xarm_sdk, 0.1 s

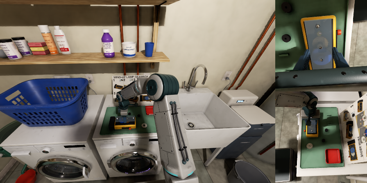R 560 191 85, 0 0 -100, -100 4 0, 54. Base. Camera 12 143 715, 82 -7 -57, -9 -100 0
arm.set_servo_cartesian([560.2, 190.9, 84.6, -180.0, 0.1, -92.1])
arm.set_gripper_position(416)
base.move(0.0, 0.0, 0.0)

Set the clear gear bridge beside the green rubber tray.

arm.set_servo_cartesian([559.7, 190.9, 84.2, -180.0, 0.1, -92.1])
arm.set_gripper_position(330)
